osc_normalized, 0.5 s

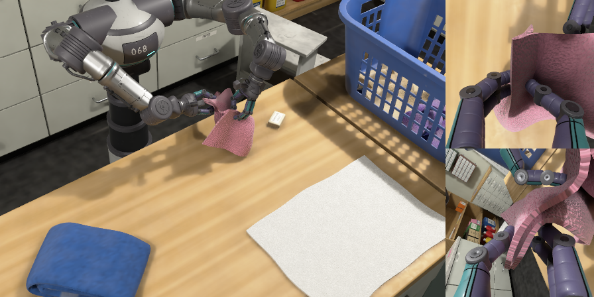R 385 44 144, 5 97 -26, 69 -22 -69, 5, tips 0 -8 98, 8 11 100, -8 5 98. L 452 67 136, -2 -51 -86, -100 5 -1, 9, tips 0 11 95, 8 -9 96, -8 -10 97. Camera 1234 -649 1076, -53 46 -71, 61 79 5

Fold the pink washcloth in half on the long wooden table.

[0.000, 0.000, 0.000, 0.000, 0.000, 0.000, 1.00, 0.000, 0.000, 0.000, 0.000, 0.000, 0.000, 0.000, 0.000, 0.000, 0.000, 0.000, 0.000, 0.000, 0.000, 0.000, -0.73, 0.000, 0.116, -0.008, 0.000, -0.099, -0.010, 0.000, -0.102, -0.010]
